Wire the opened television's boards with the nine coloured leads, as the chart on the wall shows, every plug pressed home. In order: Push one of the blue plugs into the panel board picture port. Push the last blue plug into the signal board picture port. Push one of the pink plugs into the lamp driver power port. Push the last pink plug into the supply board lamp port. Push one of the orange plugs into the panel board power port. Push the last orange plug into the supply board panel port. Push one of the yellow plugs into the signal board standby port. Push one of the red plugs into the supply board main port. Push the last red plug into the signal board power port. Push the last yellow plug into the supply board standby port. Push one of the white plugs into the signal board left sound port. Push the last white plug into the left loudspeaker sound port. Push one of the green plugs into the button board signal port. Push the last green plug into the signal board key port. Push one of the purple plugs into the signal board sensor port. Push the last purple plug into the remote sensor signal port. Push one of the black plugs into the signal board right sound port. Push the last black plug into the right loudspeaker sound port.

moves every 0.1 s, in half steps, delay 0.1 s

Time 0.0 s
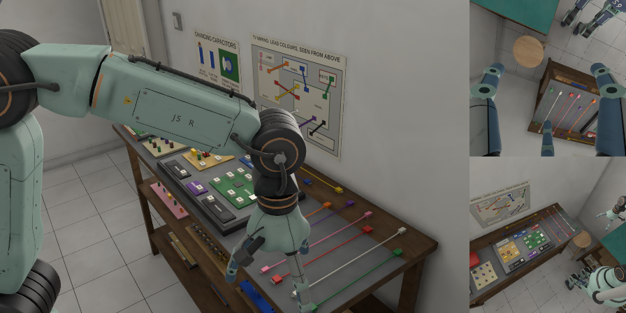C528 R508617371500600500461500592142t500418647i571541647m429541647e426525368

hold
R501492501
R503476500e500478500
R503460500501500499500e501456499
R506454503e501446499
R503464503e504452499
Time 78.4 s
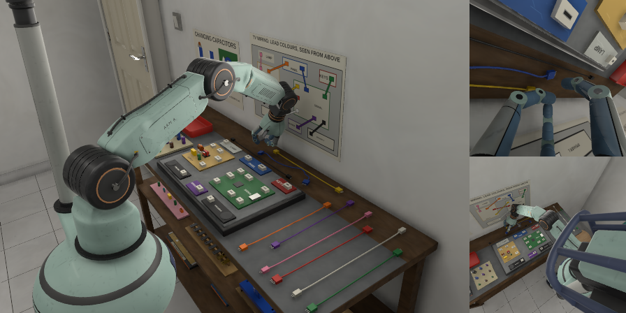C528 R516667586478588542459453578030t500503635i529517646m471517646e476574503

Rt500490502
Rt500490502
Rt500491501
Rt500490501
Rt500484506i492495500m504497500
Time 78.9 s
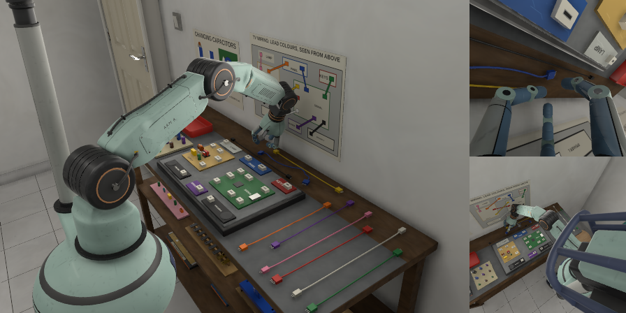C528 R516667586478588542459453578037t500488639i529517646m471517646e476574503

Rt500485508i493496501
Ri486492495
Ri486492494m502499500
Ri486492494
Ri487493492
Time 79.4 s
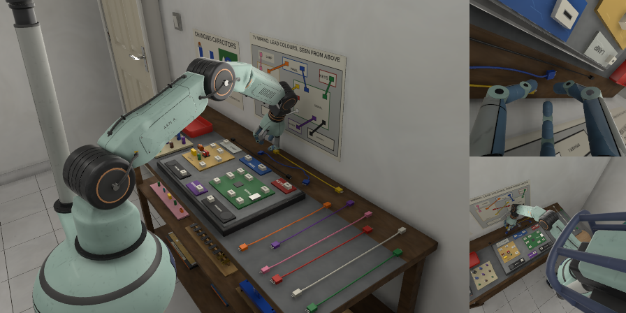C528 R516667586478588542459453578033t500472646i514508642m475514646e476574503

Ri487493491
Ri488493491
Ri489493490
Ri489494489
Ri490494489
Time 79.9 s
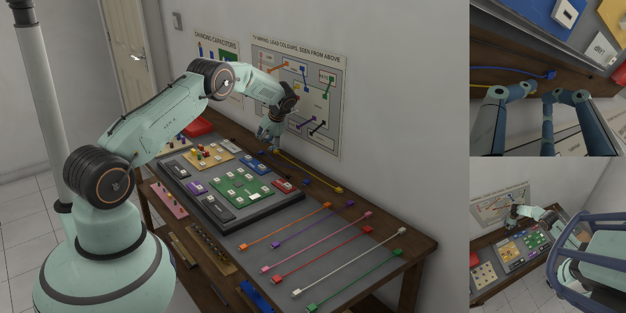C528 R516667586478588542459453578024t500472646i497498630m475514646e476574503

Ri491495488
Ri492495488
R500498500i495497493
R500484500502494496500i496497493
R500472500506486491500t500502499i496498493
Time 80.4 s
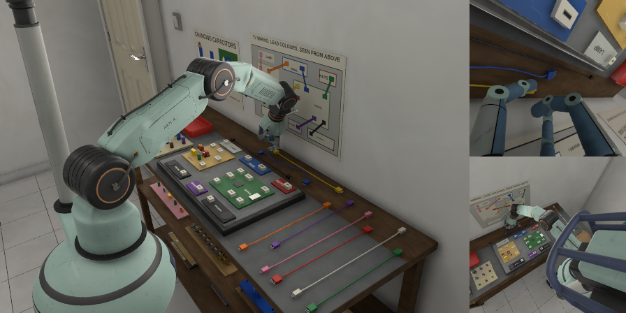C528 R516667586478588542458453578034t500472647i485491615m475514646e476574503

R498478504509470486500t500501499i496498493
R496492505511456482500t500500499i498499494
R496504505514450478500i499499495
R496506505515446477500
R498508504514446475500t500500499i500500496
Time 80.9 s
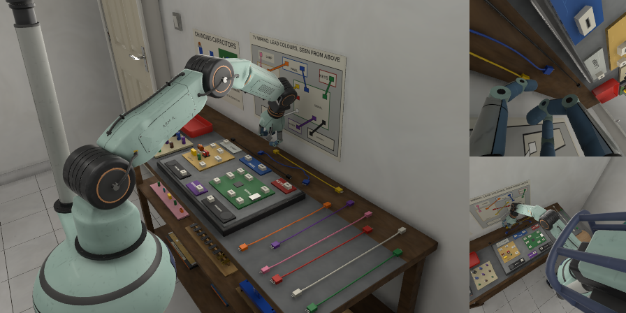C528 R515663587477587543426456551036t500472645i481489606m475514646e476572502

R498508504514448475500
R498506504515448477500t500501499i500500497
R498506504515446477500t500502499i500500497
R498506501517446475500t500502499i500500497
R497506502517448475500i500500497
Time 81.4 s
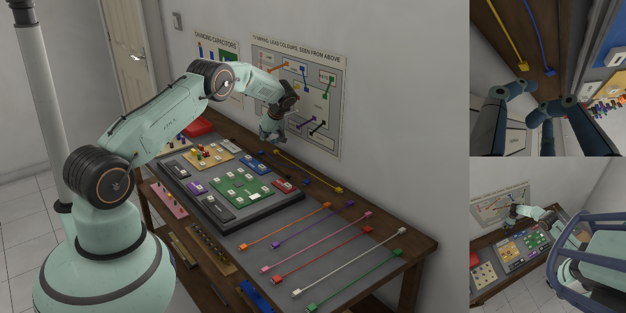C528 R514665589475587543404472501035t500473644i481489601m475514646e476575503

R497506502517446475500t500501499i500500497
R497508502517446475500t500501499i500500497
R500508503517448475500t500501499i500500497
R498508504518448474500t500502499i501500497
R497508502518446474500
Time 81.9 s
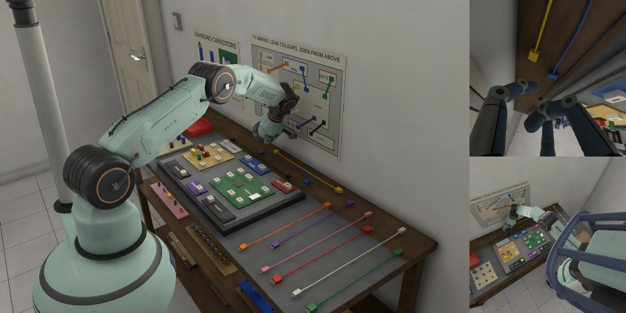C528 R513667589474586544413499450034t500475643i482489597m475514646e477577503

R497508502517448475500t500502498
R497508502515452477500
R498510501515458479500t500501499
R500516500511470487500t500502498
R502520503505480494500
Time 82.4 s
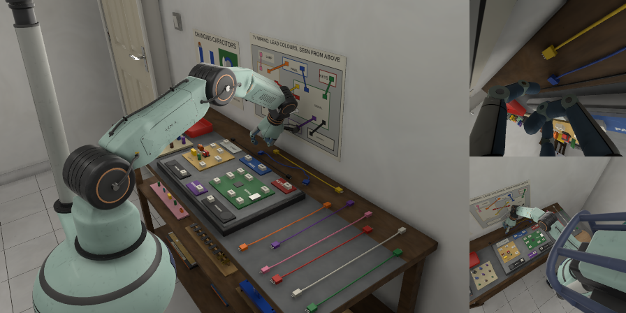C528 R512670589473585545444525421032t500478641i482489595m475514646e477578504

R502518506
Rt500502498
R501504502500498503500
hold
hold
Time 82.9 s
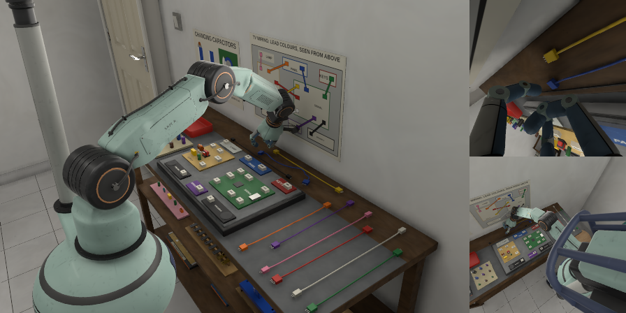C528 R513671590477585547447530420030t500481638i482489595m475514646e476576504

hold
hold
R499506498496506505500
R498510497497516507500
R495510494497520507500
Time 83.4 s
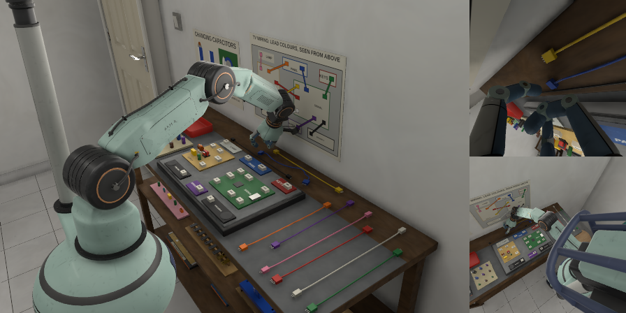C528 R513672590477585547444528422030t500481638i482489595m475514646e476577504

R495506494497520507500
R498504497498514504500
R499502498
hold
hold
hold
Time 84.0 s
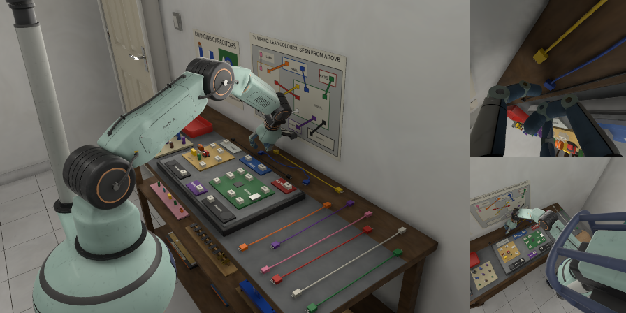C528 R512674589480585549434525429030t500481638i482489595m475514646e476574503

hold
R499500498
hold
hold
hold
Rt500501501m502499500
hold
Rt500501501
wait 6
Rt500487502
Rt500486502
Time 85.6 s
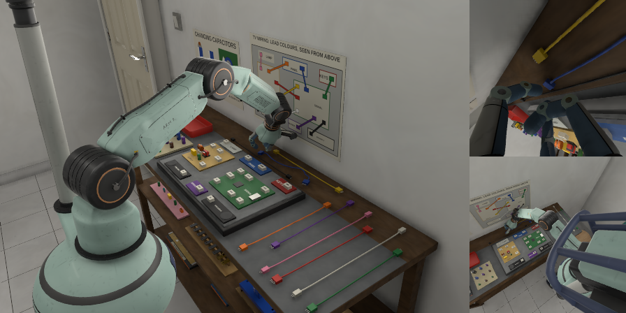C528 R512674588480585548434525429028t500482639i482489595m477513646e476574503

Rt500486502
Rt500487501
hold
hold
hold
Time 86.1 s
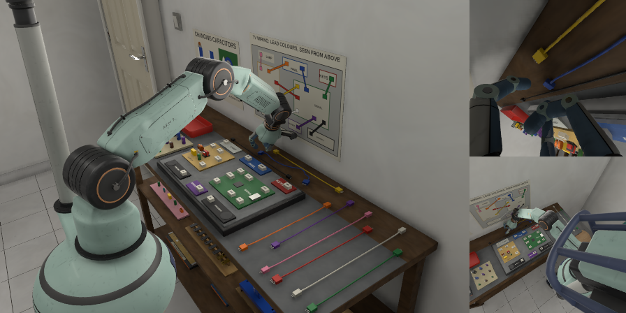C528 R512674588480585548434525429041t500461641i482489595m477513646e476574503

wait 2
R500498500t500480505i533519547
R500494500i540524551
Rt500483504
Rt500492501
Rt500495500
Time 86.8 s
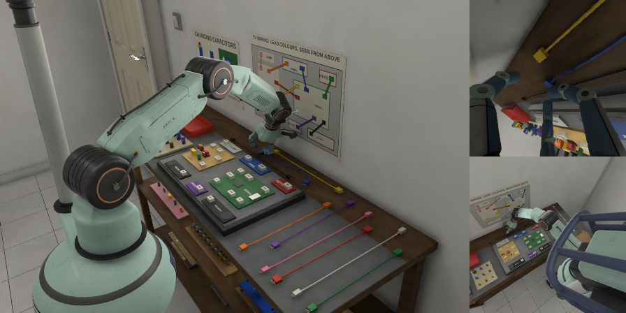C528 R512673588480585549434525429046t500443646i508504639m477513646e476573503

Rt500491500i501501501m502499500
Rt500500501i492495497m509495497
Rt500504500i501500500m500500501
Rt500518500m498501501
Rt500516499
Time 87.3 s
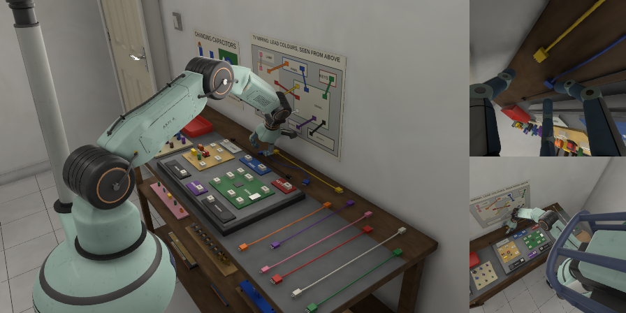C528 R512673588480585548434525429054t500437648i518510645m482510645e476573503

Rt500514499
Rt500511500
Rt500512500
Rt500513500i493497501
Rt500515500i486492494
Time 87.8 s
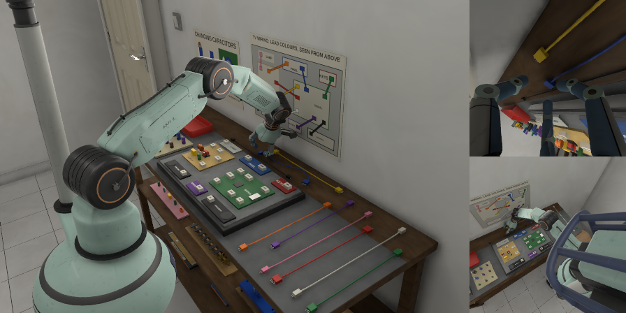C528 R512673588480585548434525429046t500458647i522513646m478513647e476573503

hold
Ri486492493
Ri487493492
Ri488493491
Ri488493491
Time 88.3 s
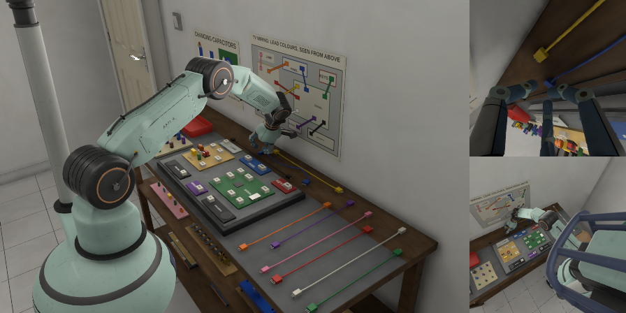C528 R512673588480585548434525429023t500473647i505503639m478513647e476573503

Ri489493490
Ri490494489
Ri490494489
Ri491495488
Ri493496489
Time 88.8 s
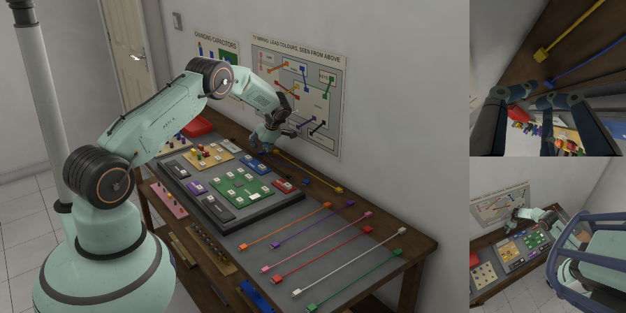C528 R512673588480585548434525429028t500473647i489493624m478513647e476573503

Ri495497491
Ri499500495
Ri499499494
Rt500502499i499500494
Rt500503498i499499494
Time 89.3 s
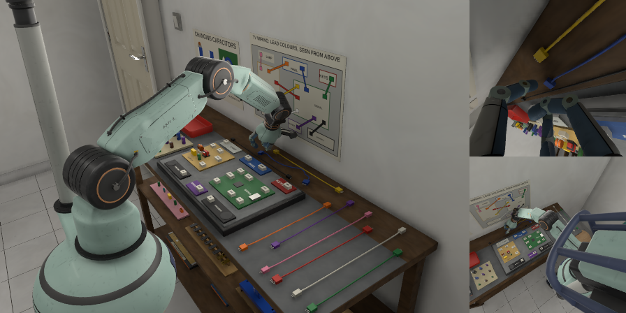C528 R512673588480585548434525429033t500473647i482490612m478513647e476573503

Rt500504497i500500494
Rt500503497i500500494
Rt500503497i500500494
Rt500503497i500500494
Ri501500495
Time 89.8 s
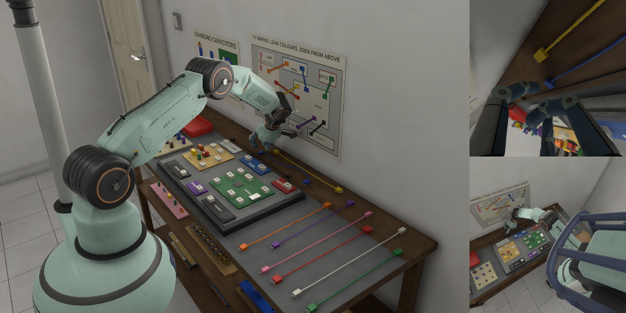C528 R512673588480585548434525429030t500478643i481489602m478513647e476573503

Rt500503498i501501495
Rt500502498
hold
Ri500500499
R500504500
R497516500502502499500
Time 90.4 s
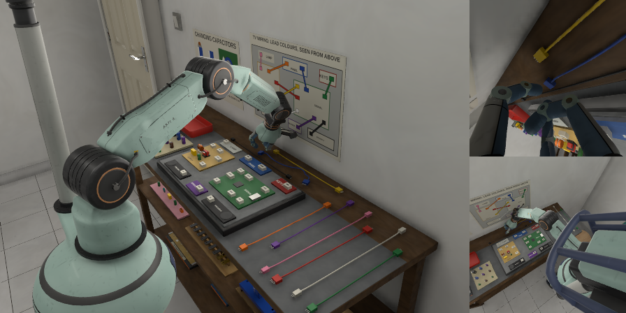C528 R512673588480585548434525429027t500482639i482490596m478513647e476573503

R497528500502502496500
R497530500
R497524500
R500516500
R500510500
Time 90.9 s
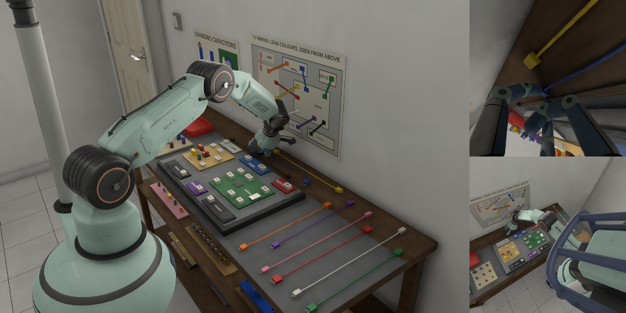C528 R511679588481585549434526430027t500482639i482490595m478513647e476576504

R502506503
R504502505
R504502505t500501498
R505502506t500499498
R505500506t500497499
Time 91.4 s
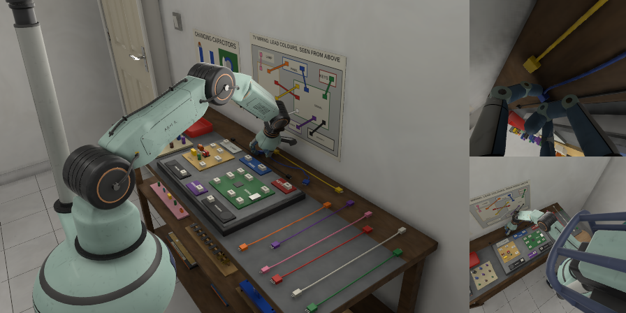C528 R512680589481585549434526430027t500482638i482490595m478513647e476578504

R504500505t500500499
Rt500501500
Rt500502501
R498496497
R496490495
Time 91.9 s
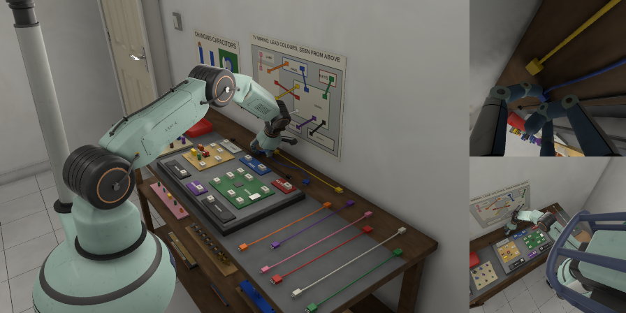C528 R513680590482585549434526430027t500482638i482490595m478513647e476579505

R498482497
R499480498
R499488498
hold
R500498500
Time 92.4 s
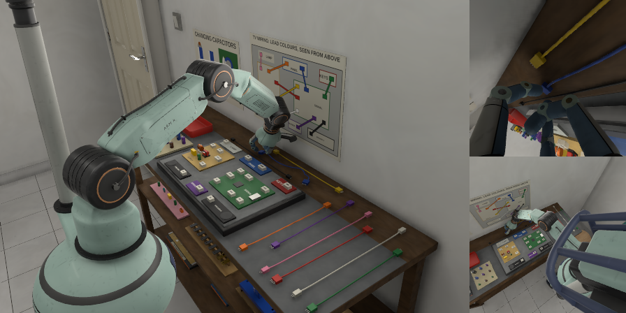C528 R512677589482585549434527430027t500482639i482490595m478513647e476576504

hold
hold
Ri500500505
Ri503502510
Ri503502510
Ri503501509
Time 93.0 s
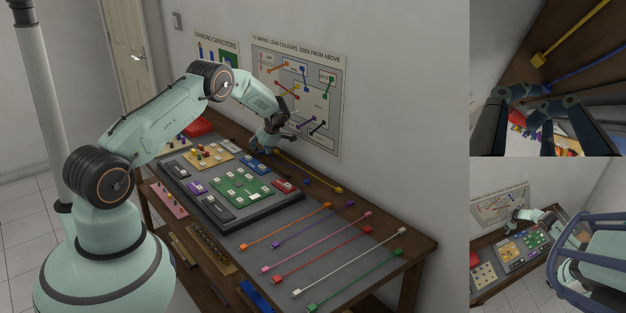C528 R512677589482585549434526430026t500482639i483490601m478513647e476575504

Ri501501507
Ri501500506
Ri501500506
Ri501500506
Ri501501506
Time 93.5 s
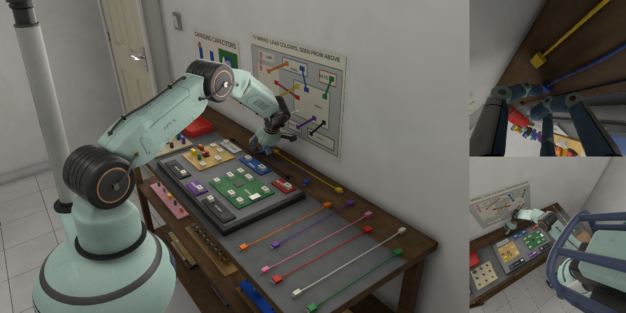C528 R512677589482585549434526430025t500482639i485491612m478513647e476575504

Ri501501506
Ri501501505
hold
R500498500t500475508i518510519
R500486500t500458508i536521528
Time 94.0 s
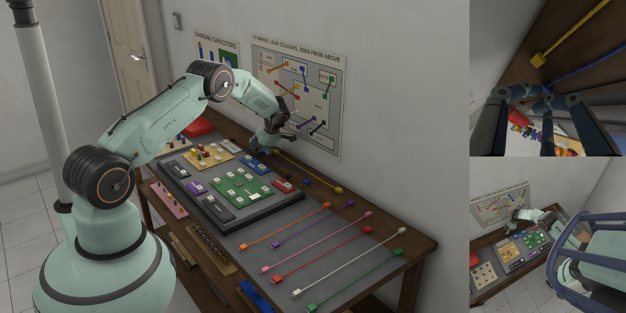C528 R512677589482585549434526430024t500482639i486492619m478513647e476575504

R500474500
R499480498t500476501
Rt500490500
Rt500494500
Rt500499500
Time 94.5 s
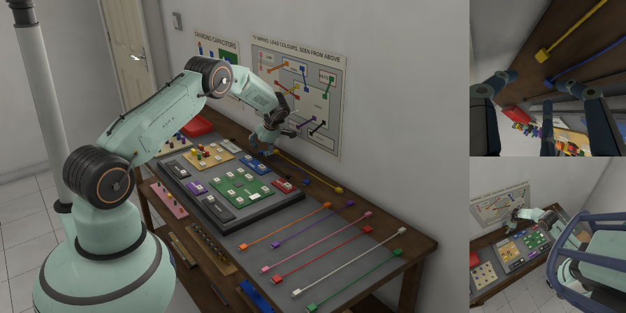C528 R512673589482585549434526430059t500438647i522513647m478513647e475573503

Rt500505500
Rt500510500
Rt500508500i498499500
Rt500522500i491495499
Rt500520500i486492494
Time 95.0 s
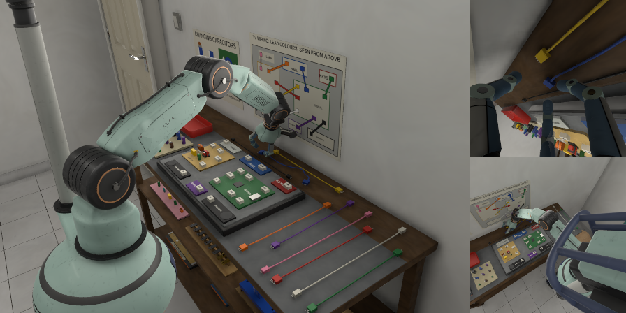C528 R512673589482585549434526430054t500446647i521513647m478513647e475573503

Rt500519500i486492494
Rt500515499i487492492
Ri487493491
Ri488493491
Ri488493490
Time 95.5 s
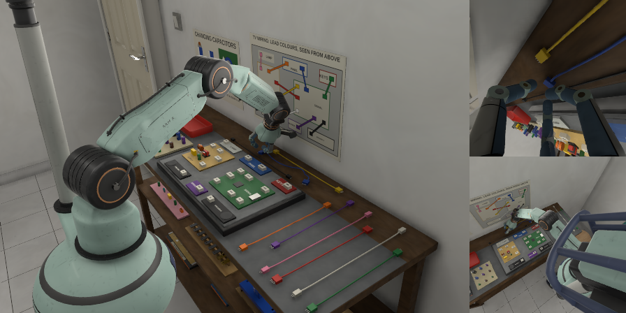C528 R512673589482585549434526430021t500472647i502501637m478513647e475573503

Ri489494489
Ri492495490
hold
hold
R498520504501494502500i499499499
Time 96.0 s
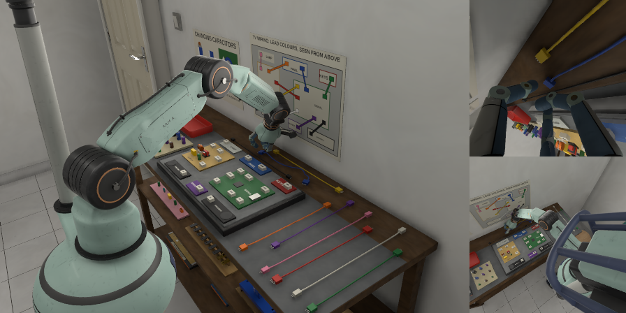C528 R512673589482585549434526430027t500474646i489494624m478513647e475573503

R497538507501488502500
R499540506500490500500
R500530503t500502499
R499514498t500503498
R499504498
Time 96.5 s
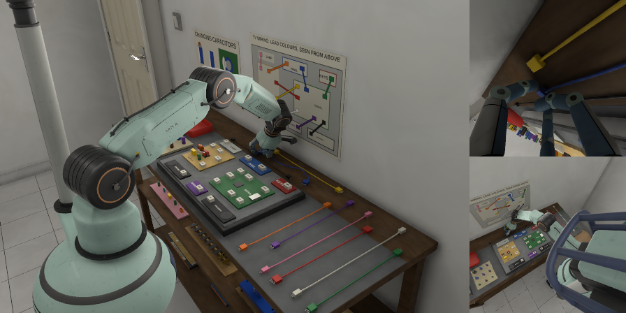C528 R511681590478585548438526426027t500474646i488493623m478513647e477580505

Rm499501500
Rt500502498
Rt500508497m499502499
Rt500506501m504498501
Rt500506501m504498501
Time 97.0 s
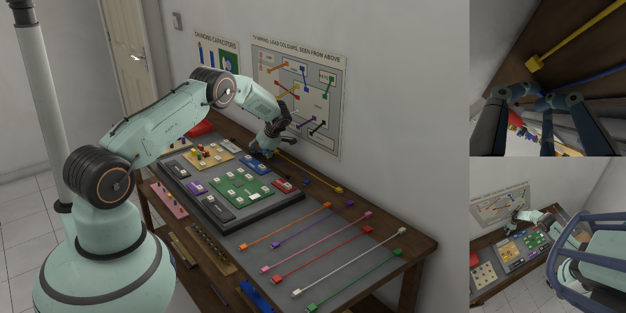C528 R511681590478585548438526426024t500481643i488493623m477513646e477581505

Rt500507500
Rt500511496m503497501
Rt500511496m503497501
hold
Rm503497501
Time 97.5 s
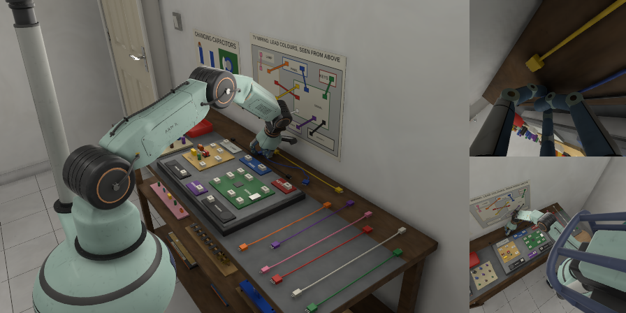C528 R512680590478585549438527426017t500491642i488493623m477513650e477580505

hold
hold
Rm505497499
hold
hold
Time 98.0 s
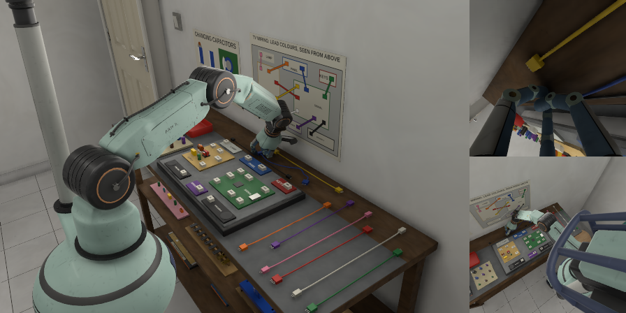C528 R512680590478585549438526426017t500492642i488493623m476513651e477580505

R500500503
R500496503
hold
hold
Rm505497499
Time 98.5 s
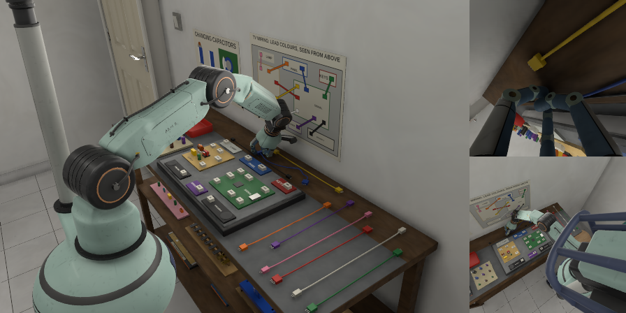C528 R512680590478585548438526426017t500493642i488493623m476514651e477580505

hold
Rt500495501m500499500
hold
Rt500494501
Rt500494500
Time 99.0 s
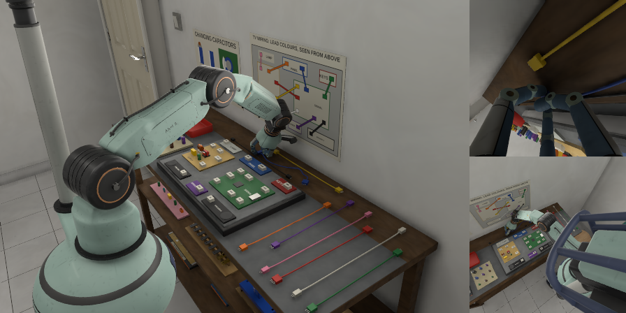C528 R512680590478585548438527426019t500489642i488493623m476514651e477580505

Rt500499499m501500500
Rt500502500
Rm500501500
Rt500502501
Rt500503501
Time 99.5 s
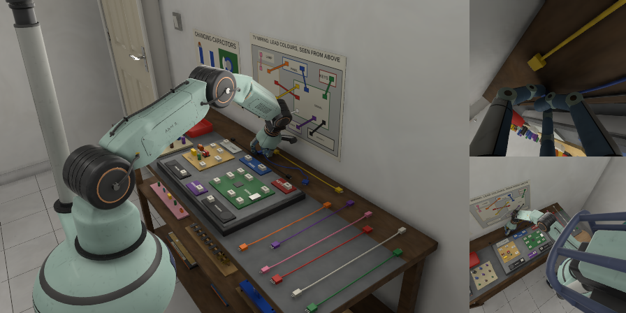C528 R512680590478585548438527426020t500488643i488493623m476514651e477580505

Rt500505499
Rt500507498
Rt500505497
Rt500501499
Rt500495501
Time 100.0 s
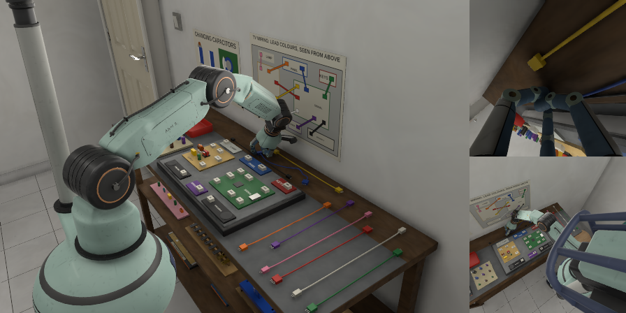C528 R512680590478585548438526426017t500494641i488493623m474515652e477580505

Rt500489505
Rt500487505
Rt500495502
Rt500503499m501499500
Rt500506498
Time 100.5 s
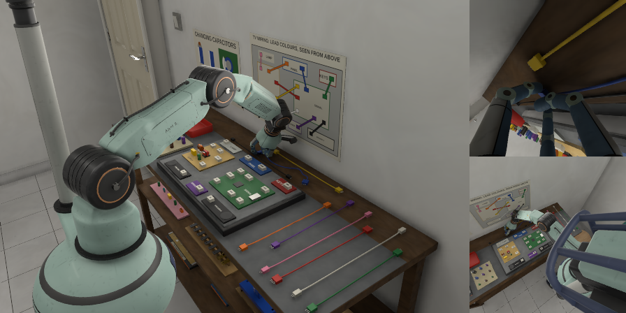C528 R512680590478585548438526426024t500482646i488493623m475515651e477580505

Rt500503500
Rt500499502
Rt500498503m501499498
Rt500498502m515491495
Rm515491494
